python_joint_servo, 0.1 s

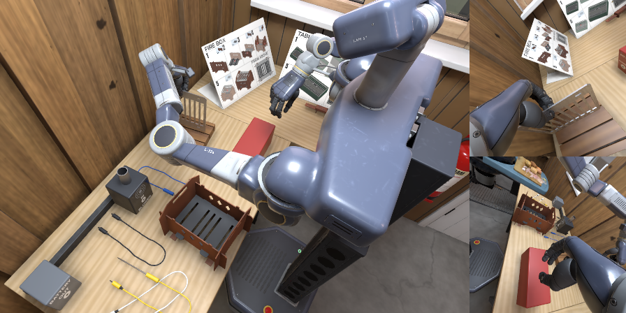R joints 99 95 -79 137 122 -63 -37, 259 -188 1132, 0 0 -100, 31 95 0, 22, tips 15 29 124, 23 65 125, 6 66 125, -10 40 66, -22 39 60. L joints -2 82 -67 36 91 -69 -43, 628 -81 1092, 0 0 -100, -26 97 0, 0, tips 15 -41 124, 24 -54 125, 7 -54 125, -10 -43 56, -22 -42 51. Torso joints 683. Base. Camera 44 518 1793, 29 -53 -80, -83 -56 8
right.servo_j([1.732, 1.652, -1.386, 2.397, 2.137, -1.099, -0.653])
right.gripper.move(0.022)
right.move_thumb(0.015, 0.029, 0.124)
right.move_index(0.023, 0.065, 0.125)
right.move_middle(0.006, 0.066, 0.125)
right.move_ring(-0.010, 0.040, 0.066)
right.move_little(-0.022, 0.039, 0.060)
left.servo_j([-0.032, 1.437, -1.165, 0.631, 1.592, -1.202, -0.755])
left.gripper.move(0.000)
left.move_thumb(0.015, -0.041, 0.124)
left.move_index(0.024, -0.054, 0.125)
left.move_middle(0.007, -0.054, 0.125)
left.move_ring(-0.010, -0.043, 0.056)
left.move_little(-0.022, -0.042, 0.051)
torso.move(0.683)
base.move(0.000, 0.000, 0.000)

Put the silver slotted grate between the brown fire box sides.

right.servo_j([1.734, 1.652, -1.386, 2.399, 2.137, -1.098, -0.653])
right.move_little(-0.021, 0.039, 0.060)
left.servo_j([-0.001, 1.434, -1.167, 0.709, 1.584, -1.217, -0.714])
left.move_thumb(0.017, -0.056, 0.118)
left.move_index(0.022, -0.046, 0.122)
left.move_middle(0.006, -0.046, 0.121)
left.move_ring(-0.010, -0.043, 0.055)
left.move_little(-0.021, -0.041, 0.052)
